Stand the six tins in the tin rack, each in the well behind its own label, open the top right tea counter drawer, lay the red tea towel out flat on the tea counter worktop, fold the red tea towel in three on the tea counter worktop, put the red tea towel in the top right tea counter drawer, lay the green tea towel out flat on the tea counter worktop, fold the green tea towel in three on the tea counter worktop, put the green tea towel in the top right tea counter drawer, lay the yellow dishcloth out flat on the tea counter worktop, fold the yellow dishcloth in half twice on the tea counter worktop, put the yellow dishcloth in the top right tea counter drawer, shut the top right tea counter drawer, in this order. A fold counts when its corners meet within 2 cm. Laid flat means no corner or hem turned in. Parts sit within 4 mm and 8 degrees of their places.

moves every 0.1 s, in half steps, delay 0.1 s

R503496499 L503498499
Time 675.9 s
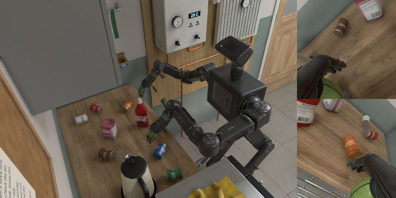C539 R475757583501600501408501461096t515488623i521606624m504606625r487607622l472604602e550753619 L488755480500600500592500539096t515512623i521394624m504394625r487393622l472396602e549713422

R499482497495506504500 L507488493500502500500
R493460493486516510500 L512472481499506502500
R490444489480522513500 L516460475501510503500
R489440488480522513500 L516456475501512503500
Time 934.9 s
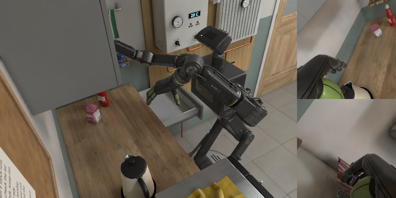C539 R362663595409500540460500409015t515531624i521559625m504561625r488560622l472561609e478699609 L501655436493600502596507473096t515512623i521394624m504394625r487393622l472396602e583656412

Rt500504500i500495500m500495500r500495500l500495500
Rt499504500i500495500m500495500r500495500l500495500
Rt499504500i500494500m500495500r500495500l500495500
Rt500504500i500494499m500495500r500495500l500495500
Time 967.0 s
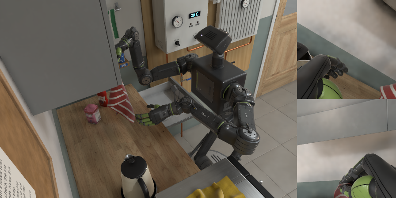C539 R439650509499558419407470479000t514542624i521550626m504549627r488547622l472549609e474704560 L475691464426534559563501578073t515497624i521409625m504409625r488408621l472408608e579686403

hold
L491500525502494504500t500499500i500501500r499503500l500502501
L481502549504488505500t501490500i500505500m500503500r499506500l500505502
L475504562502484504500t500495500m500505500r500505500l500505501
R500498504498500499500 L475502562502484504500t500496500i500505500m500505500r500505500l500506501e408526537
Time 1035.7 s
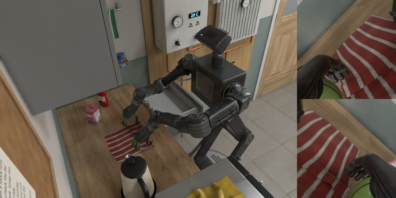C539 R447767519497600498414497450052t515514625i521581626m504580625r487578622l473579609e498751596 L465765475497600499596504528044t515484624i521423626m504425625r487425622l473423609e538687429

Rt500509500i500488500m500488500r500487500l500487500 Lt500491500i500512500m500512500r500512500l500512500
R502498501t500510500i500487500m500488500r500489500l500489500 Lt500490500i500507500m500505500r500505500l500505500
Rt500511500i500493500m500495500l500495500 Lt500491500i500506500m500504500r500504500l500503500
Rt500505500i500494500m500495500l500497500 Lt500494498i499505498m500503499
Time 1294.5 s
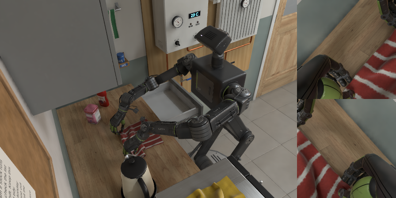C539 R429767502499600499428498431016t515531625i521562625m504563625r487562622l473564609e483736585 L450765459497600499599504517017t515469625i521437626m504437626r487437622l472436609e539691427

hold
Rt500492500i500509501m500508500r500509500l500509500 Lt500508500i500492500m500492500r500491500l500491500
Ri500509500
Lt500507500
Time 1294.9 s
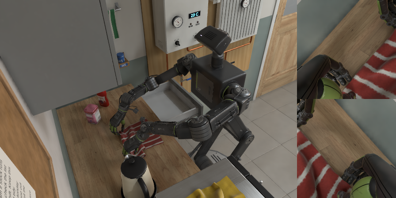C539 R429767502499600499428498431029t515525625i521569626m504569625r487569622l473571609e483736585 L450765459497600499599503517028t515475625i521431626m504431625r487430622l472429609e539691427

L503498499
Lm500499500
hold
R502492501 L503492499
R503480499e492486497 L503480499
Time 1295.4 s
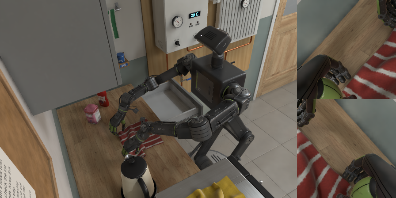C539 R429767502499600499428498431033t515523625i521571625m504571625r487571622l473573609e482736585 L450765459497600499599503517033t515477624i521430626m504429626r487428622l472427609e539691427

R503464499 L502464501
R502448501 L503450502
R514442508t500498500i500502501m500502500r500502500l500502500 L512444507t500502500i500498500m500498500r500499500l500498500
R532444520501500498500 L529444518501500498500e509462496
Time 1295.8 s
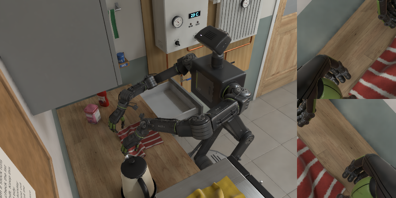C539 R429758503499600499428498431034t515523625i521572625m504571625r487572622l473574609e480732586 L451756460496600499599504517034t515478624i521429626m504428626r487428622l472426609e540686426

R545454530t500497500i500502500m500503500r500503500l500503500 L541454528t500503500i500497500m500497500r500497500l500497500
R550464533503500499500 L548466532499500497500
R552478535504500498500i500501500 L549480531500500496500
R553492533i500501500 L549490531
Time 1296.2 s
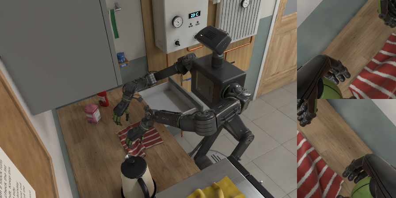C539 R439750510499600500428500431039t514520625i521573626m504574626r487575622l473577609e481731593 L460749466498600500599502517039t515480624i521426626m504426626r487425622l472423609e544679424

R554498534502500497500i500501500 L549498531i500499500
R556500535 L552500535e507490497
R556500535502500497500t501499500m500501500l500501500 L554502534l500499500e504488500
R559504534 L556504535499500497500
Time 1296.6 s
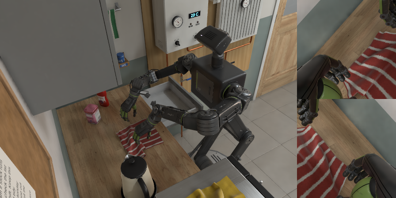C539 R451750517501600501427502431040t515520625i521574626m504574626r487575622l473577609e484732601 L471749473499600500599501517040t515481624i521425626m504426626r487425622l472423609e546677423

R560506535i500501500r500501499 L559506534t500501500m500499500r500499500
R562508536504500498500 L559510534501500498500
R549508528 L547508527
R525504513 L525504513
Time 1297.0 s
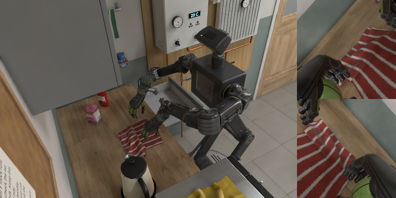C539 R463752525502600503427503431041t515519625i521575626m504575626r487576621l473578609e488733609 L482751480499600500599501517041t515481624i521425626m504425626r487424622l472423609e546678422

hold
hold
L500498500
hold
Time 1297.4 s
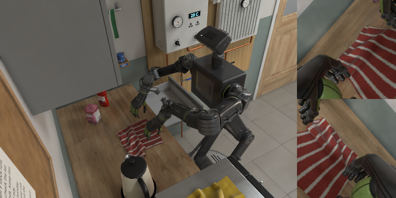C539 R463752525503600503427504431041t515519625i521575626m504575626r487576621l473578609e488733610 L483751480500600500599500517041t515481624i521425626m504425626r487424622l472423609e546678422

hold
R504496498 L503496502
R504496498
hold
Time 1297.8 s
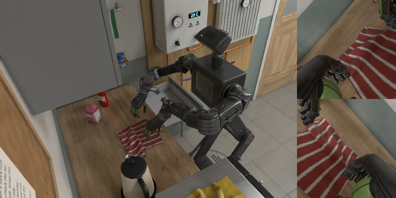C539 R463752525503600503427504431041t515519625i521575626m504575626r487576621l473578609e488733610 L483751481500600500599500517041t515481624i521425626m504425626r487424622l472423609e546678423

hold
R502510504499500502500 L506510501
R505522508i500499500r500499500 L511522505m500501500r500501500
R506526509496502502500 L512526507e490514505
R505526508 L510526506499498502500e490512505
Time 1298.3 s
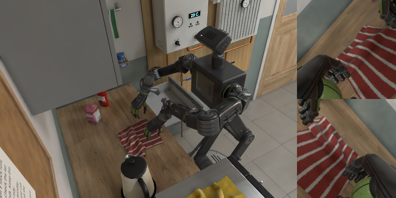C539 R464755526502600502427503431041t515519625i521575626m504575626r487575621l473578609e490734613 L484754482500600500599500517041t515481624i521425626m504425626r487425622l472423609e545680423

R503526507498502503500 L510526506e490518505
R503528507498500503500m500499500l500499500 L511528505t500499500i500501500l500501500e493518503
R504526505498500503500e513504517 L510526504
R505526503 L508526503501498503500
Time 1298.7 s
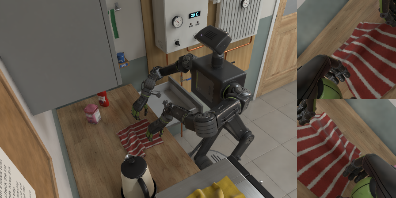C539 R464762527500600500427500432041t515519625i521574626m504575626r487575621l473577609e494736616 L485760483499600500598501518041t515481624i521426626m504426626r487425622l472423609e543683424

R503526502499502502500 L506526501
R504530500497502501500 L508530503
R504526500 L506528501
R504524500 L504524500
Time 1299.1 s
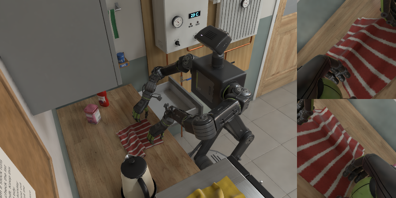C539 R465768528499600499426499433041t515519625i521574626m504574626r487575621l473577609e496738618 L486766483498600500598502519040t515481624i521426626m504426626r487425622l472423609e542688424

R503514499 L504514500
R503504499 L504504500
hold
Rt500501500
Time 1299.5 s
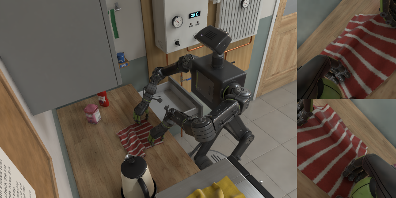C539 R465771528499600499426498433041t515519625i521574626m504574626r487575621l473577609e497738619 L487769484498600500598502519040t515481624i521426626m504426626r487425622l472423609e542690424

hold
hold
R500498500t499501499 L501498498
L502498497
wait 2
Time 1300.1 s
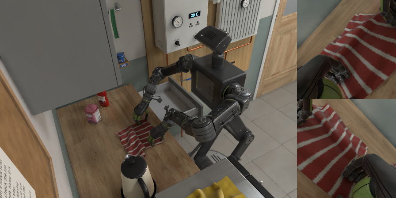C539 R464771528499600499426499433039t515520624i521574626m504574626r487575621l473577609e497738619 L486769483498600500598502519040t515481624i521426626m504426626r487425622l472423609e542690424

hold
R503500499t500499501 L503500499
R503504499 L503504499
R503506499 L503506499
R503508499 L503508499
Rt501499500 L501510498t501500500
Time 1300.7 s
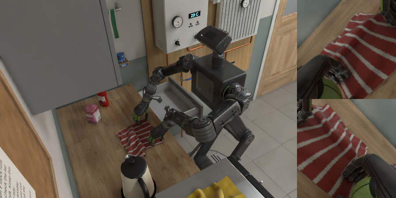C539 R464771528499600498426498433039t514520624i521574626m504574626r487575621l473577609e497738618 L487770483498600500598502519039t514480624i521426626m504426626r487425622l472423609e542690424

L501508498
Rt501503500i500498500m500499500r500493500l500494500 Lt501495499i500504499m500502499r500507500l500507500
Rt501512498i500493499m500496499 Lt502484497i499509498m500505499
Rt501505499i500497499m500498499l500495500 Lt503473493i499514497m500507498
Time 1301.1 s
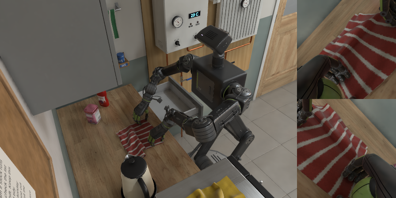C539 R464771528499600499426499433038t515520624i521573626m504574625r487571621l473573609e497738618 L486770483499600500598501518036t515479624i521429625m504427625r487429622l472427609e542690424

R503506499t501513498i500493499m500496499r500497500l500497500 Lt503474492i499513497m500508498r500503500
Rt502520495i499489498m500493499l500497500 Lt501483494i500510497m500507499r500504500l500503500
Rt503525492i499486497m500492498 Lt500496500i500505499r500505500l500505500
Rt502517494m500492498r500496500l500496500 L504504500t499504503i500502501m500502501r500505500l500505500
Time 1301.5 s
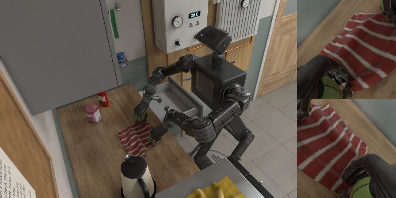C539 R464772528499600499426499433010t516539620i521562624m504567624r487567621l473569609e497739618 L486771483498600500598502519001t517455618i521440622m504436623r487434622l472432609e542691424

R504504500t500502500i500496499m500496500r500495500l500495500 L506506499t499507503i500501501r500504500l500505500
Rt499496502i500498500m500499501r500495500l500495500 Lt499507503i500500501m500501501r500504500l500504500
R503506499t499494503i500500501r500496500l500496500 L506508499t499506502i500499501m500500501
Rt499493503m500500501 Lt499506502i500498501
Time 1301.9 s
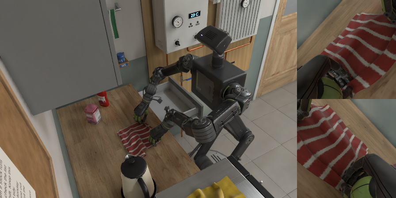C539 R464772528499600498426498433003t516543620i520559623m504562623r487562621l473563609e497739618 L486770483497600500598503519007t516461621i521441624m504438624r487440622l472438609e542691424

Rt499494502i500502501r500498500l500498500 Lm500499501r500501500l501501500
R503508502t500494502r500498500 Lt499506502i500497501
Rt500493502i500503501m500501501l500498500
Rl499500500 Lt499506502i500497501m500499501
Rt499491503i501504502m500503502r500504500l499504500 L506508499t499507502i500495501m500498501r500496500l500496500
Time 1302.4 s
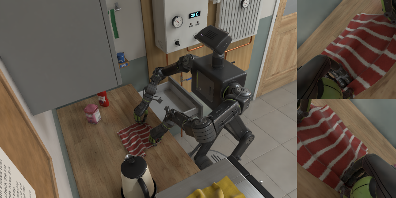C539 R464772527498600498426497433007t516539622i520560624m504561624r487558621l473560609e497739619 L486770483497600500598503519009t516463622i521440624m504437624r487441622l473439609e542691424

Rt499489503i501506502m500505502r500508500l500508500 Lt499509502i500494501m500497501r500493500l500493500
R503508502i500506501m500505501r500508500l500508500 Lt500509502i500494501m500496501r500492500l500492500
Rt499489502i500506501m500505501 L503508499t500510502i501495501
R504508500t499488502i500505500m500504500 Lt500510502i501495501m500497501
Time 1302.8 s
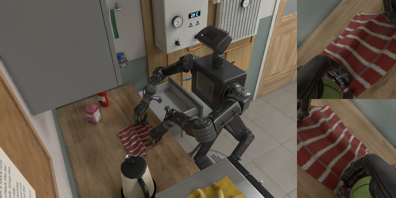C539 R464771527498600498426498433016t516534623i521565625m504565625r487567621l472569609e497739618 L486770483498600500598502519017t515467623i521435625m504435625r487433622l473431609e542691424

Rt499487502 Lt500511502m500497501
Rt499488502m500503500 L506506499t500511502
Rt500500501i500498500m500499500r500495500l500495500 Lt500499501i500502500m500501500r500506500l500506500
R505506503t501513497i500491498m500495499 L506508499t501485496i499509498m500505499
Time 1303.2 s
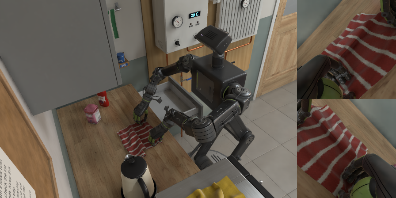C539 R464771527499600498426498433023t515531623i521568625m504568625r487566621l472568609e497739618 L486770483498600500598502519024t516472624i521433625m504433625r487434622l473432609e542691424

Rt503524492i499485496m500492498 Lt502474491i499515496m500508498
R503506499t503525490i499486496m500493498 Lt503474490i499514496m500507498r500502500l500502500
Ri500490497m500495499r500498500l500498500 Li500510497m500505499r500502500l500502500
R504504500t502515493i500490497m500496499r500497500l500497500 Lm500504499r500503500l500503500
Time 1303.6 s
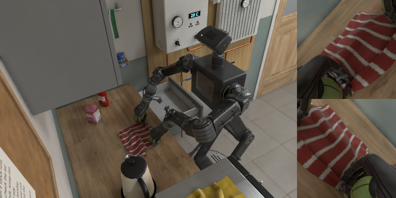C539 R464772528499600498426498433000t517545620i521559623m504560623r487562621l472564609e497739618 L486770483498600500598502518000t516455620i521441624m504441623r487439622l473437609e542691424

R504506500l500497500 L504506498t501488495r500503500l500503500
Rt501511495i499491498m500498500r500497500l500497500 Lt501492498i499508498m500502500r500503500l500503500
Rt500507498i499493499m500499501 L503508499t500498500i499505499m500500501
R503508499t500504499i500495499m500500501l500498500 Lt500501501i499504499r500502500l500502500
